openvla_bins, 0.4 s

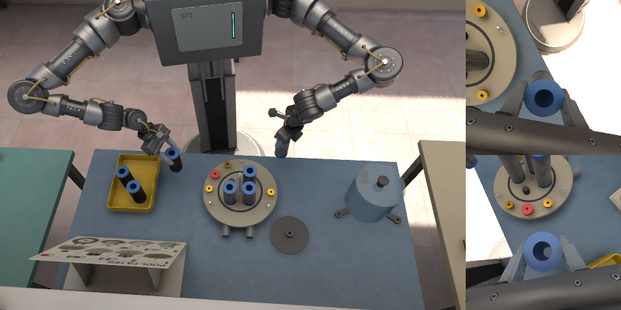R -221 2 1317, 55 59 59, -37 81 -46, 50. L 191 -55 1351, -13 38 92, 70 -62 35, 51. Base. Camera 1319, -2 -50 -86

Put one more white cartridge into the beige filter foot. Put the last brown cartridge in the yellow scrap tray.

59 124 151 127 108 93 93 122 119 133 128 132 135 96 128 128 128
